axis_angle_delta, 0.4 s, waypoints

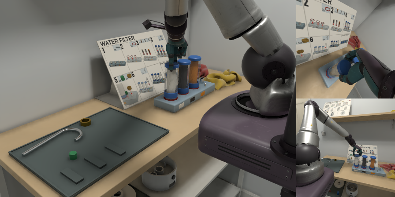R 483 -210 181, 0 0 -100, 51 -86 0, 49, tips 14 14 124, 24 78 125, 6 78 125, -10 43 56, -22 42 51. Base. Camera -124 648 484, 60 -70 -39, -76 -65 0

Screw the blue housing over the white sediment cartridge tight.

position: 0.0 0.1 0.1; rotation: -0.06 0.17 0.98 1.5; gripper: 3.7; thumb: 0.0 0.2 0.0; index: 0.0 -0.1 0.0; middle: 0.0 -0.1 0.0; ring: 0.0 0.0 0.0; little: 0.0 0.0 0.0
base: 0.0 0.0 0.0
